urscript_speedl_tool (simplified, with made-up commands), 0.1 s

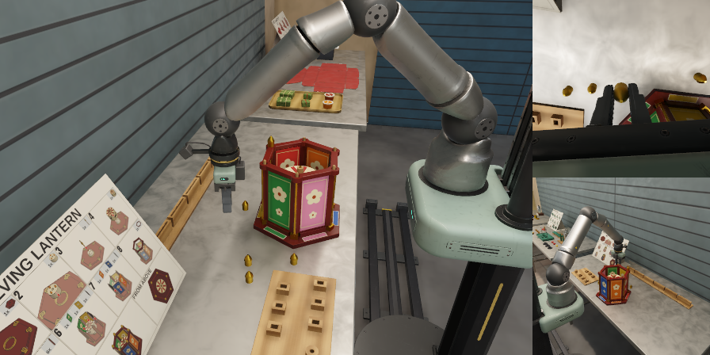R -97 561 806, -1 100 0, -5 0 100, 18. Base. Camera 1514, 0 52 86, 100 0 0

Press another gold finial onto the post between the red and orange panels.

speedl(in_tool([-0.102, 0.139, -0.188, 0.00, 0.00, 0.00]), a=5)
rq_move(255)
set_base([0.000, 0.000, 0.00])
